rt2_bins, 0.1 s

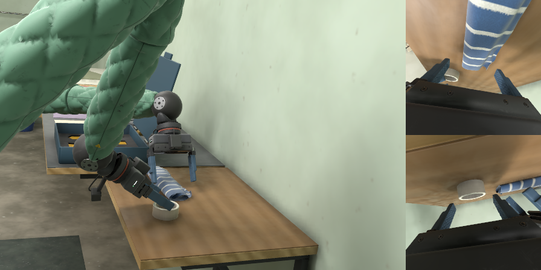R 600 129 50, 82 0 -57, 0 100 0, 86. L 683 259 46, 0 -50 -87, 100 -1 0, 104. Camera 215 -846 476, 43 87 -24, 90 -41 11

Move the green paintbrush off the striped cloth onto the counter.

0 130 128 125 128 128 128 67 128 126 126 128 128 128 14
